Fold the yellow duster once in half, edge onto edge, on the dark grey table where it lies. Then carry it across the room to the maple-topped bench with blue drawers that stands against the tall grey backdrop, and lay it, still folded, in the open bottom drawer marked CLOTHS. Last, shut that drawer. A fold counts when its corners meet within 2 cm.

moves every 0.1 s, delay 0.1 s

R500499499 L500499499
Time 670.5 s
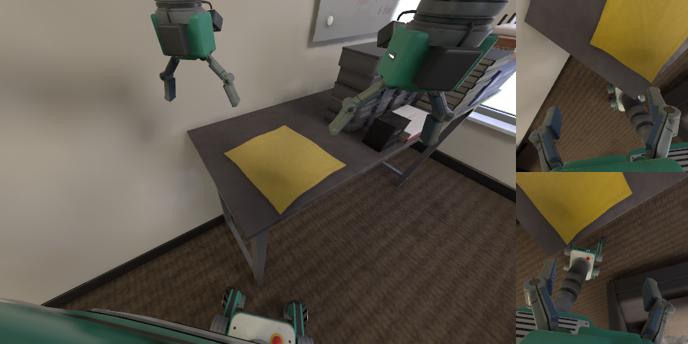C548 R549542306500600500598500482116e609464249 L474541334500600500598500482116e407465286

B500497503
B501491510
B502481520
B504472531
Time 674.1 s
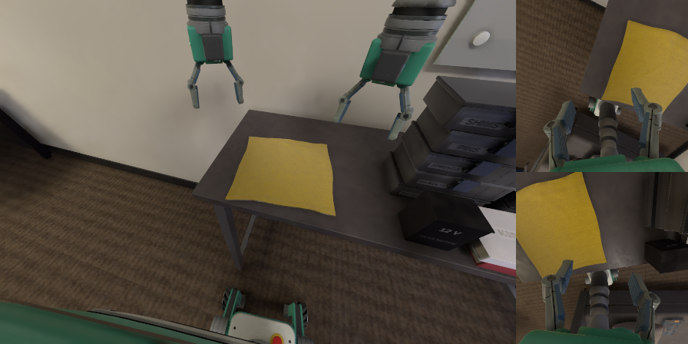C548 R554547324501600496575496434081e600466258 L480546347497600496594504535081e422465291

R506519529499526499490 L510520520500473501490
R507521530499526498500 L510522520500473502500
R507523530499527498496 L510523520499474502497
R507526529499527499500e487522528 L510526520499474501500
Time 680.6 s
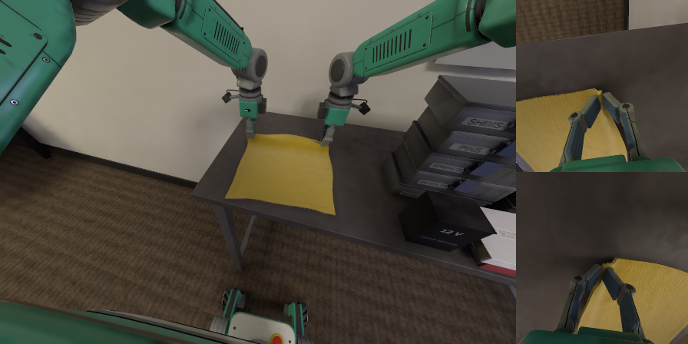C548 R557588363500600500482500402004e577494289 L496587374500600500518500598005e454492310

R495468471502500500500e504468478 L494468471502501500500
R494474467503500500500e504469476 L494473467502500499500
R493480463503500499500e501471475 L493480463503500499500e489471476
R492485460502500499500 L492486460e490474475
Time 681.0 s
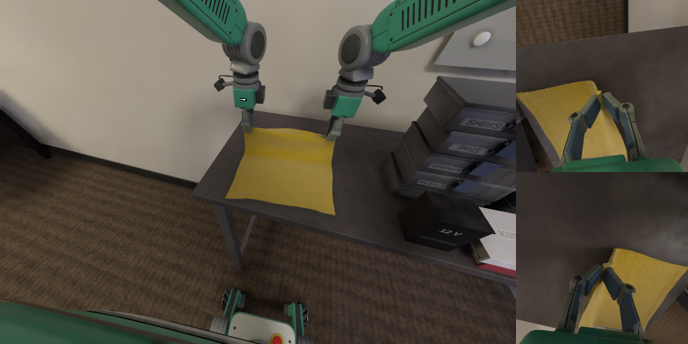C548 R555575352501600504482504402004e578478279 L494575363500600504519497598005e451477300

R491492459502500500500 L492492459502500500500e494477475
R492499459503501500500 L493498459503500500500e497480476
R493507460503501499500 L493507460504500499500
R493513462503500499500 L492513461504500499500
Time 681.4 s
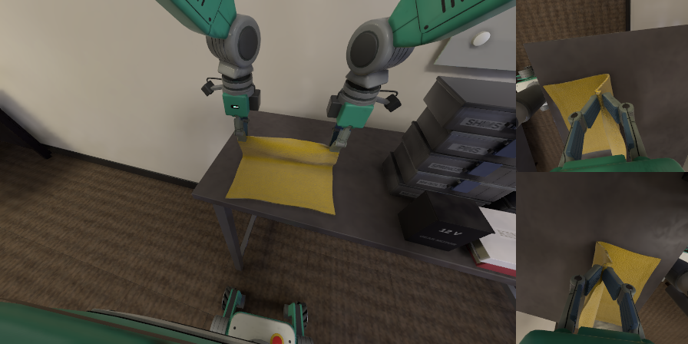C548 R551572335501600508481508402004e577467267 L491571346501600508519492598005e448465288

R492519464504499499500 L492519464504500499500
R493522466505500499500 L493522467504500499500
R494523471504500500500 L495524471504500499500
R495523475503500500500 L495524475503500500500
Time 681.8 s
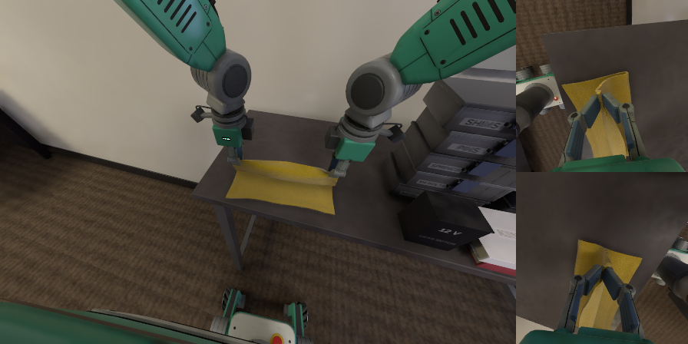C548 R548580320503599514482514403004e568462260 L488579330502599514519486597005e452461279

R496520480 L496520480502500500500
R497515483 L497515484
R498510488 L498509488
R499506493500500500520 L499505492500500500519
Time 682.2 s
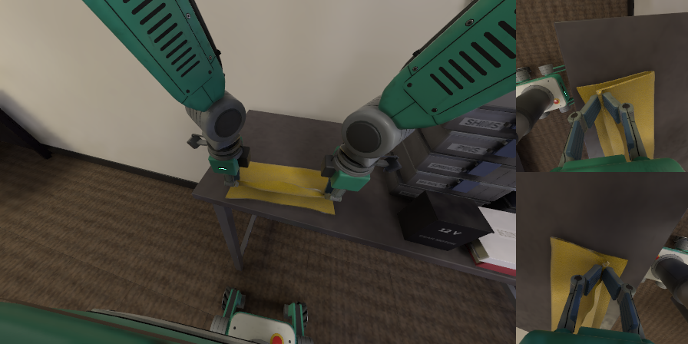C548 R546589311503599516482517403004e559462260 L486589322503598517518482597005e460462277

R500502497
hold
L500499499
hold
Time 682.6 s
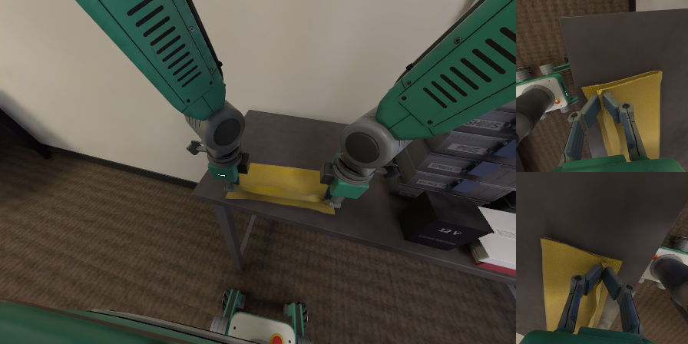C548 R546591309503599516482517403009e558463261 L486590320502598517518483597005e461462276

hold
R499499498500500500507 L499499499500500500507
R499500495499500500500 L499500496498500500500
R498500492497500501514 L498501492496500500514
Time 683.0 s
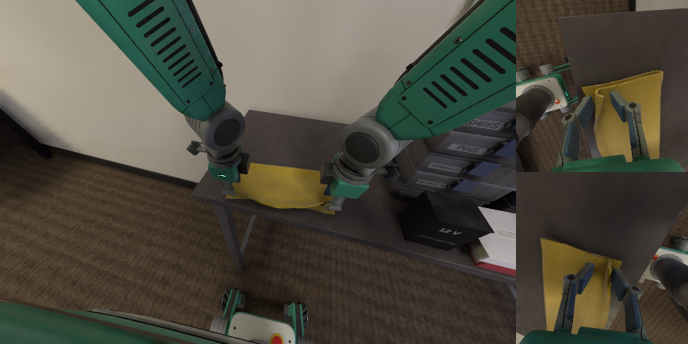C548 R546591309503599516482517403031e558463261 L486590320502598517518483597031e461463277

R497501486494500501500e516502507 L497501486494500501500
R497502481491500502505e519503508 L497501480492500502505
R496501478491500502500e518503506 L497501478491500502500
R496499478492500501500e515502504 L496499478491500502500
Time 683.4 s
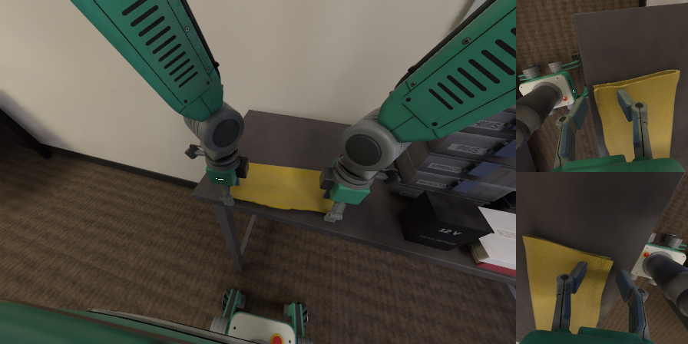C548 R545592304502600508481508402049e563463262 L485591314501600509519491598049e458463279

R496497478494500501500e508498499 L495497478
R496494480e502495493 L496494480498500500500
R497487487e504493489 L498488486
R499482494e509492488 L499482494e486492493
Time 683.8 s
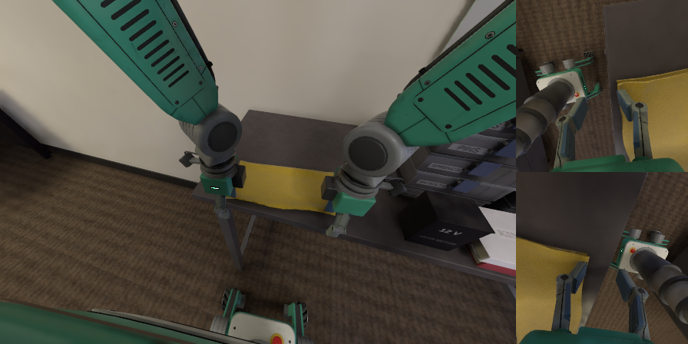C548 R543591295500600500481500402049e566462260 L483591306499600500519500598049e455461278

R500482500 L500482500e485493496
R500486502 L500485502
R500491501 L500491502
R500496500
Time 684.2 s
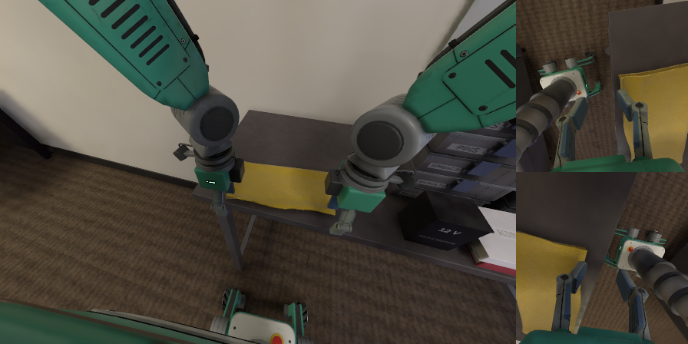C548 R543584294500600500481500402049e569459256 L483584305500600500519500598049e450458275

hold
hold
L500499499
hold
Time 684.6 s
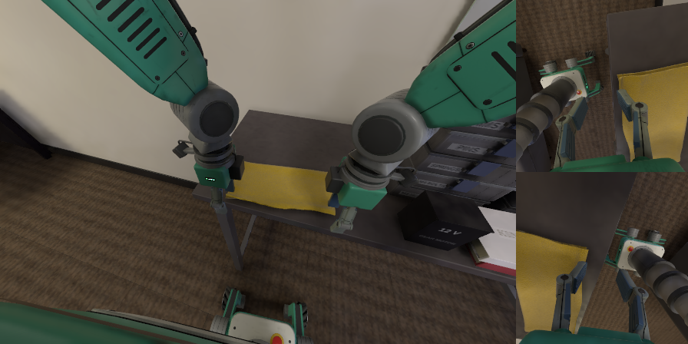C548 R543584294500600499481499402049e569459255 L483584305500600500519500598049e449458275

hold
L501499499
hold
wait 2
R500498501500496500503 L501499501500504500503
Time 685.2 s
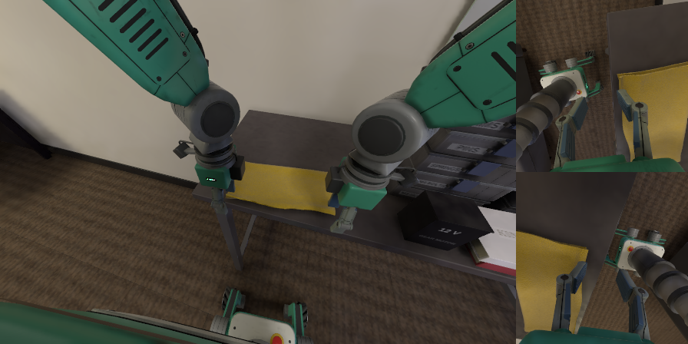C548 R543584294500600499481499402049e569459255 L483584305499600500519500598049e450458275

R499498504500491500504 L502498504500509500504
R499497508500483500500 L504497507500517500500
R499497512500476500507 L505497510500523500504
R498496513500473500500e519509513 L506496512500527500500
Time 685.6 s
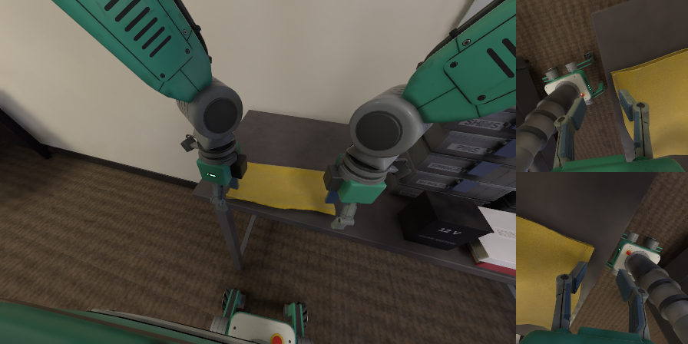C548 R543583297500600499500499400052e572460257 L485583308499600500536500593055e448458277

R498496514501472500500e520510514 L507496512500528500503
R498496514501471500500 L507496512500529500500
R499496514500471500505 L506496512500529500500
R498496514500471500500 L506496512500528500500e485512521
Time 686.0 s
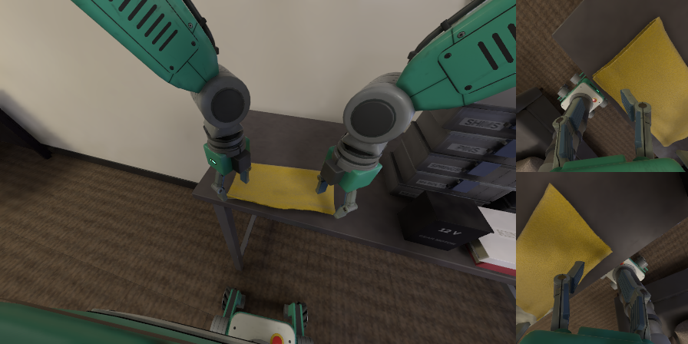C548 R542582303500600500541500409060e579463262 L488582313499600500572501570059e443461284

R498496514500471500500 L507496513500528500505
R498496514500472500500 L507496513500529500500
R499496514500472500505e519515514 L507496512500529499500
R498496513501471500500e518516514 L507496512500529499500
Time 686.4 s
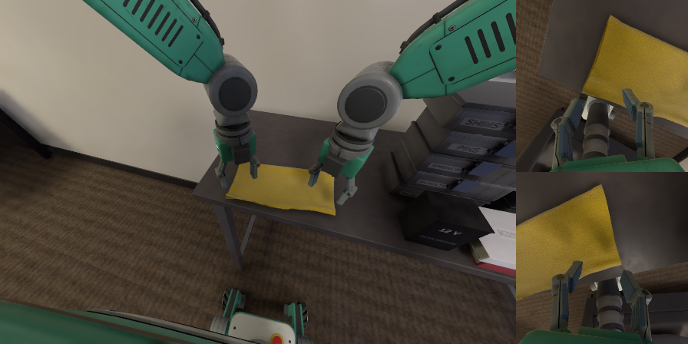C548 R542581310500600499576499435065e587468267 L491581319500600500594501534064e437466292

R498496514501472500500 L507496512501528500504
R498496513500474500500 L506496511501525500500
R499497510500478500500 L505496508500522500500e492514514
R499497506500485501500 L503497506500516500500
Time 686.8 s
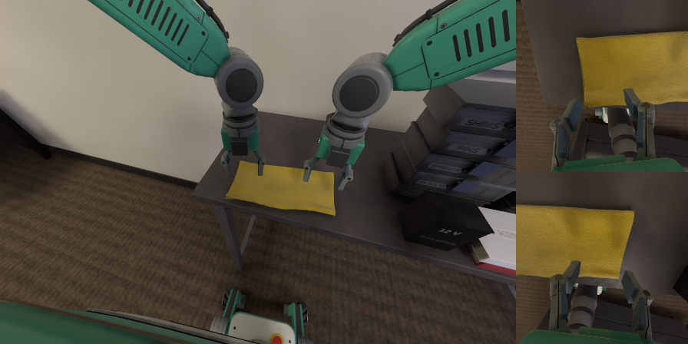C548 R541580316500600500595500470066e593474272 L493580324500600500600500494068e433471298

R499497504500490500503 L502498503500509500500
R499498501500495500503 L502498501500504500500
R500499499501499500503
R500499499501500500503
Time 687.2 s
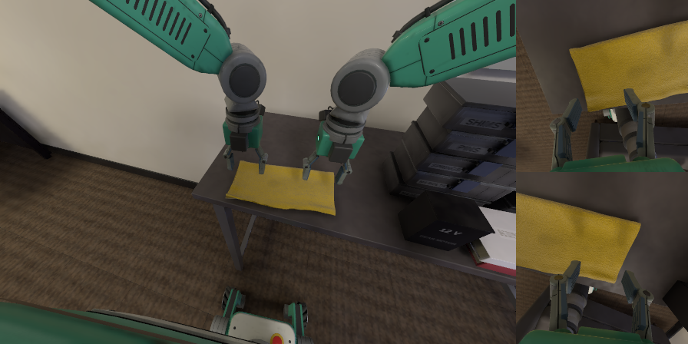C548 R541579318500600500598500482068e595477274 L494579326500600500598500482068e431474301

hold
hold
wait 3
R500504497500501500500 L500504498
R500510496500502500500 L501510497501501500500
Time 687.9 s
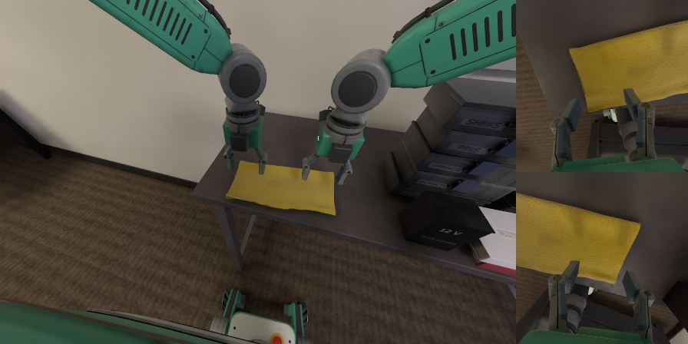C548 R541579318500600500598500482069e595476273 L494579326500600500598500482068e431474301

R500517495 L502517497
R500519495500501500500 L502519498500501499500
R500519497500501500500e497511511 L501519499
R500517498 L500517499
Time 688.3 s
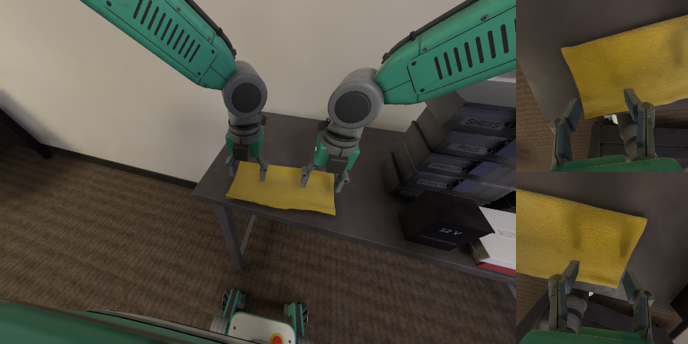C548 R541586316500600500598500480069e592478276 L495586325500600500598500481068e435476303

R500513499 L500512499
R500507499 L500507498e503506506
R499502499 Le501505504
L500500499
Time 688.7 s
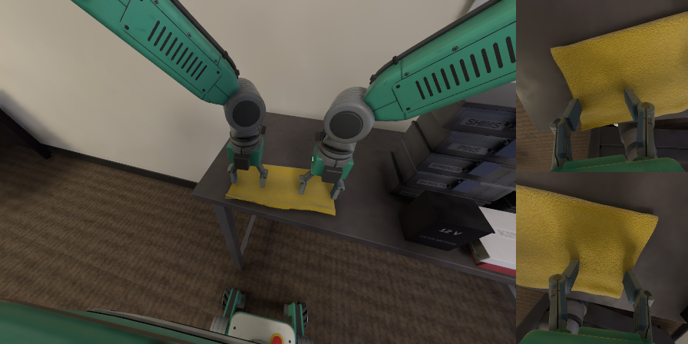C548 R541592316500600500598500480069e591481279 L495592325500600500598500480068e437479305

hold
hold
hold
R500500499 L499499499
L499500499
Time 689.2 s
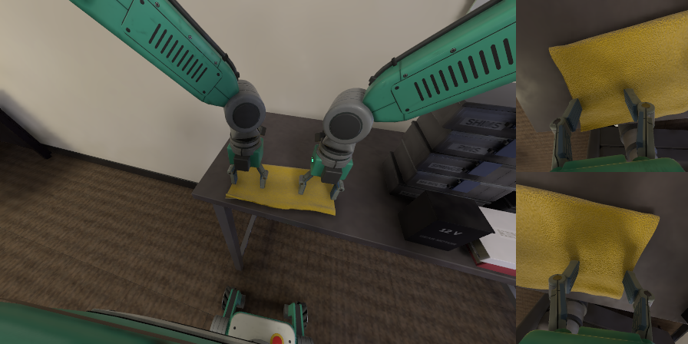C548 R541593316500600500598500480069e591481279 L495593325501600500598499480068e437479305

R500500499 L500500499
R500500499500500500490 L501500499500500500489
R498500499500500500490 L502499499
R496500500500500500490 L504499498501500500490
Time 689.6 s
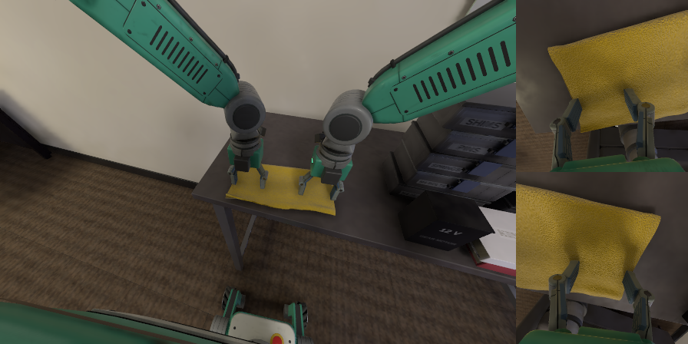C548 R541593316500600500598500480069e591481279 L495593325501600500598499480068e438479305

R494499500 L505500498
R494500500 L505500498
R494500500500500500490 L505500498500500500490
R494500500500500500490 L505500498500500500490
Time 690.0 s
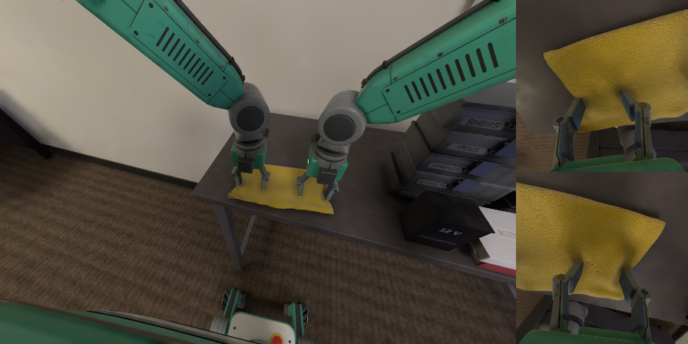C548 R538594316500600500598500480055e589481280 L497594325500600501598500480058e440479305

R495500500500500500490 L505500498500500500490
R495500500500500501490 L505500498500500500490
R495501500500500500490 L505501498500500500490
R494501500500500500490 L506501498500500500490
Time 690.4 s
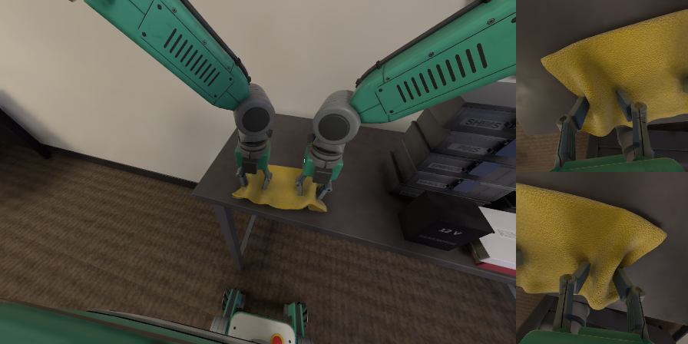C548 R536594317500600499598500480035e587482281 L500594324500600501598500480043e442479305

R494501500500500500490 L505501498500500500490
R495501500500500500490 L505501498500500500490
R497501500500500500490 L503501498499500500490
R499501500500500500490
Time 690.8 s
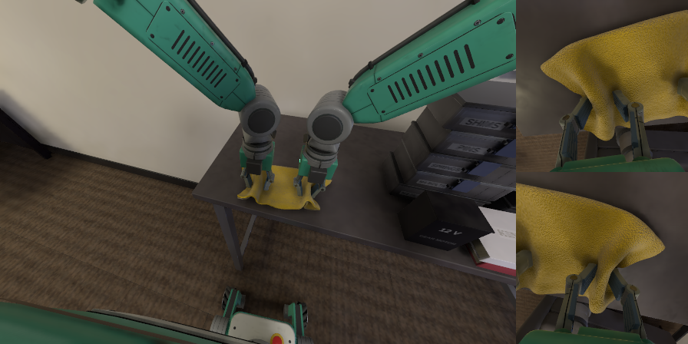C548 R534594317500600500598500480016e585482281 L502594324500600501598500480036e444480305

R500501499500500500493 L501501499
R501500499500500500494
R501500499500500500494 L500501499500500500490
R501501499500500500494 L500501499500500500490
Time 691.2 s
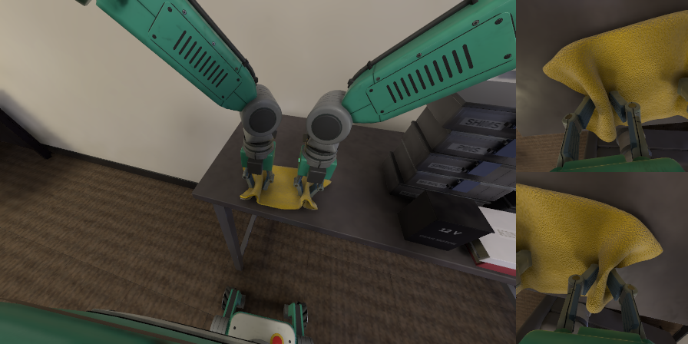C548 R534594317500600500598500480011e585482282 L502594324500600500598500480023e444480305

R501501499500500500494 L499501499500500500491
L499501499500500500491
L498501499500500500495
L498500499500501500495
